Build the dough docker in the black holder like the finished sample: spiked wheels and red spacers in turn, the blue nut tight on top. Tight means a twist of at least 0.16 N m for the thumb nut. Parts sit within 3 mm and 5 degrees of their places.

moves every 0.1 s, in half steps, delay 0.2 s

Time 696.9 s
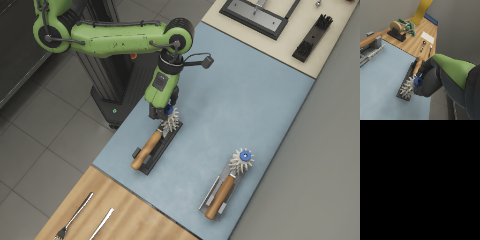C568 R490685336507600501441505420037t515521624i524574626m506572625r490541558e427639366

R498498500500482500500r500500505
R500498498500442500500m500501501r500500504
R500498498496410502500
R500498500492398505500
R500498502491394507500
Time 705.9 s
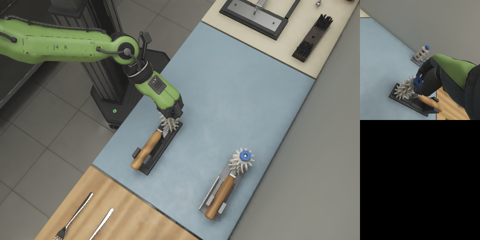C568 R490685336499600491570494429023t515527624i523567625m506565625r490540564e403612348

R502500496515602492500t501508498i500495499m500496499r500500497
R500500498513604493500t502509498m500495498
R500500498511600493500r500500497
R498500498508592495500t502511498i499494499m499494499
R498500500504582498500r500501497
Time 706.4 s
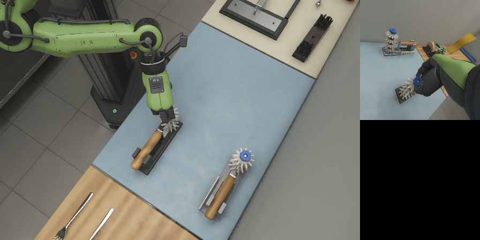C568 R490685336505600502494502400022t514528624i524566625m506564624r490540560e415632362

R500500500502562500500t501507498i499497499m500498499r500500499
R500502500500536502500t500501500i500501500m501500500r500500501
R500502498500498502500t500499500i500502500m501502500
R500500496500450500500t500498500i500503500m500503500r500500502
R500498498498416502500t500497500i500504500m500505500
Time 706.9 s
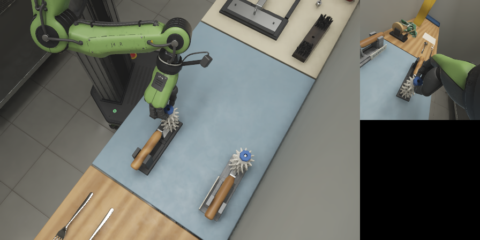C568 R490685336507600501442505418023t514526624i524566625m506564625r490540558e426638366

R500498500494402505500t500494500i500506500m500507500r500500502
R502498502490400505500m500506500r500500504
R504500504489398507500t501497500m500505500r500500505
R505500506487400509500t501507500i500496500m500496501r500500505
R503500506485402510500t501507500i500496500m500496501
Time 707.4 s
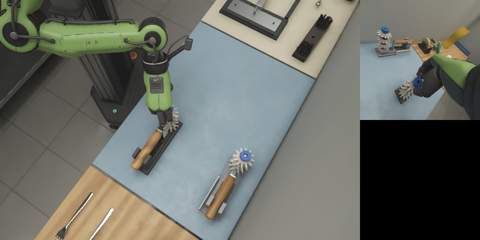C568 R490685336502600499519499402037t514521624i524573625m507572625r490540562e408624357

R500500504489422507500i500496500
R498500502494460503500t500503500i500496500m500496500
Rt500502499i500499500m500498499
Rt500507499i500498500m500496499r500500498
R500500500502512500500t500509497i499498499r500500497
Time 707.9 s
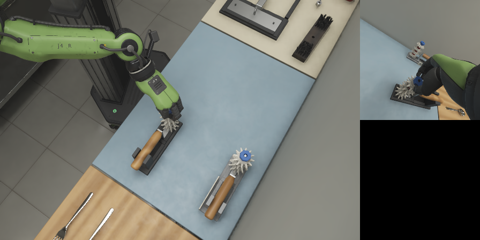C568 R490685336499599490574494433026t515527625i524568625m507567626r490540566e403611348

R500500500506534497500t500506498
R500500498511556493500t500507498i499497499m499495498r500500497
R500500498513574493500r500500497
R500500498513582493500t501508499
R500500498511588493500m500496499r500500497
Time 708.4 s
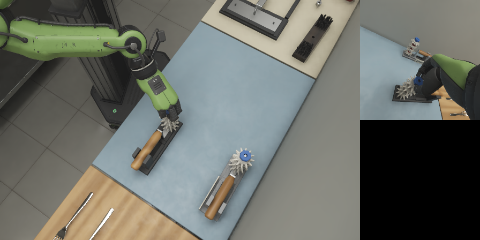C568 R490685336500600495550496413023t515528624i523567625m506566625r490540562e405621354

R498500496512588495500t502510498i500497500
R498500498508586495500t502511497i500496499m500495499r500501497
R498500498506580497500t502512497
R498500500504570500500t502513497i499495499m500494499r500501498
R500502502502552500500t501507499i500498500m500497500
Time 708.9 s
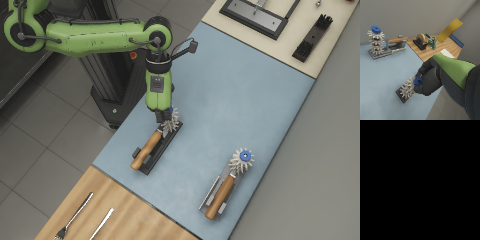C568 R490685336507600502471504404023t515528624i524566625m506566625r490541558e420636364

R500502500500530500500t500501500i500500501m500500499r500499501
R498500498500496500500t500499500i500501500m500501500
R500500498500452500500t500498500i500503500m500503500
R500498498498420502500t500497499i500504499m500504500
R500498500494408505500t500494500i500506500m500506500r500500501
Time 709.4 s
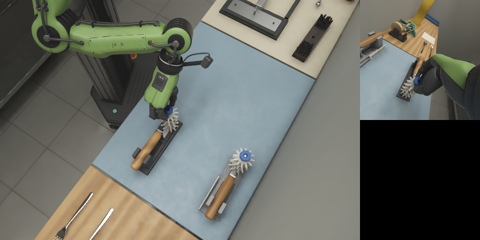C568 R490685336507600502455505411026t515526625i524567625m506567625r490540558e423637365

R500498502492404505500t500491499i500506500m500506500r500500504
R502500502489404507500t500492500i500505501m500505501r500500505
R504500504487404507500t500496500r500500505
R505500506487406507500r500500504
R501500506489426507500t500501500m500501500
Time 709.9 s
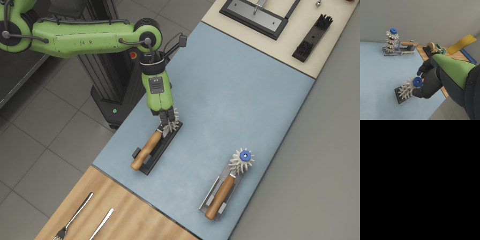C568 R490685336501600498531498405043t515517624i524575625m506575625r490540562e406621355

R498500504494462505500
Rt500501500
hold
hold
Rt500507500i500492500m500492500
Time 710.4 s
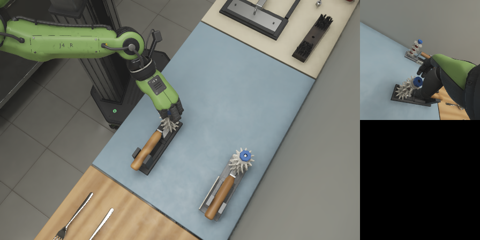C568 R490685336499600491568494427043t515517624i524576626m506576625r490540566e403613349

Rt500512500i500487500m500488500
Rt500512500i500487500m500487500
Rt500509500i500493500m500494500
Rt500502499i499497499m500498499
Rt501513496i498492497m500494497r500500499
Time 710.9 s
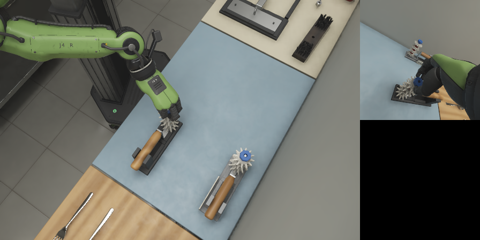C568 R490685336499600491568494427024t515526625i524565626m506565626r490540566e403613349

Rt502523492i498487496m499489495r500500497
Rt503528490i498486495m499487494
R502498500502506498500t503528490i498484495m499486495r500500497
R502500500504518498500r500500497
R500500500506530497500
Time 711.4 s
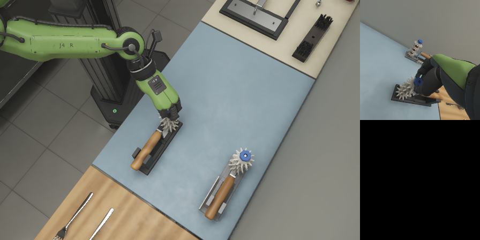C568 R490685336499600492567494426020t514528624i524563626m505564625r490540562e403613349

R500500500508540495500r500500497
R502500500508546495500t504526491i497486495m501488495r500501497
R500500500508550495500t504524492i497487496m501489495
R500502500508552495500t505523493i497488496r500501498
R500502500508552497500t505522493m500490496
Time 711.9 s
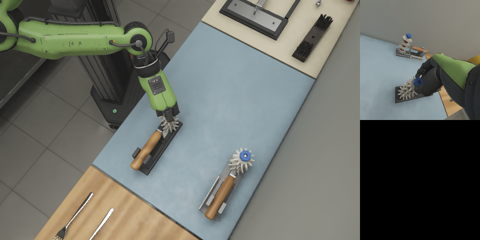C568 R490685336502600498534498406020t514528624i525562626m506563625r490541558e406623356

R500502500508550497500r499501498
R500502500506550497500
R498502500506548497500r500501499
R498502500504546498500t508522493r500501500
R498502500504542498500
